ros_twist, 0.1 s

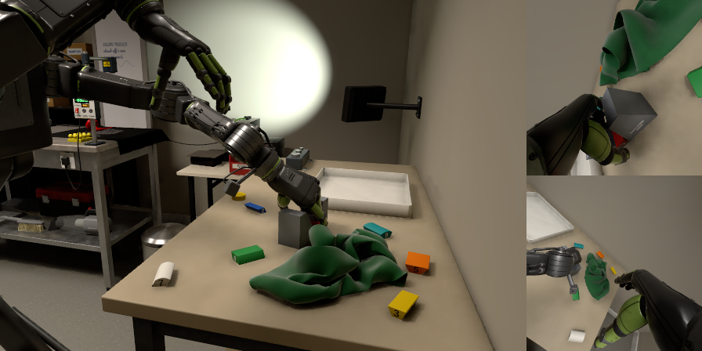R 522 -71 295, 0 0 -100, 100 0 0, 96, tips 15 -12 123, 21 106 124, 4 106 125, -13 107 122, -28 104 102. L 706 121 27, 18 46 -87, -93 37 0, 45, tips 15 -5 124, 15 -88 125, 6 -43 70, -10 -41 61, -22 -40 54. Base. Camera 746 -678 346, -16 95 -26, 99 17 0

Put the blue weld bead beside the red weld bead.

right_twist: {linear: {x: 0.000, y: 0.000, z: 0.000}, angular: {x: 0.00, y: 0.00, z: 0.00}}
right_gripper: {position: 0.096}
right_thumb: {thumb_x: 0.000, thumb_y: 0.000, thumb_z: 0.000}
right_index: {index_x: 0.000, index_y: 0.000, index_z: 0.000}
right_middle: {middle_x: 0.000, middle_y: 0.000, middle_z: 0.000}
right_ring: {ring_x: 0.000, ring_y: 0.000, ring_z: 0.000}
right_little: {little_x: 0.000, little_y: 0.000, little_z: 0.000}
left_twist: {linear: {x: 0.001, y: 0.001, z: 0.079}, angular: {x: 0.00, y: 0.00, z: 0.00}}
left_gripper: {position: 0.045}
left_thumb: {thumb_x: 0.000, thumb_y: 0.000, thumb_z: 0.000}
left_index: {index_x: 0.000, index_y: 0.000, index_z: 0.000}
left_middle: {middle_x: 0.000, middle_y: 0.000, middle_z: 0.000}
left_ring: {ring_x: 0.000, ring_y: 0.001, ring_z: 0.021}
left_little: {little_x: 0.000, little_y: 0.000, little_z: 0.000}
cmd_vel: {linear: {x: 0.000, y: 0.000}, angular: {z: 0.00}}
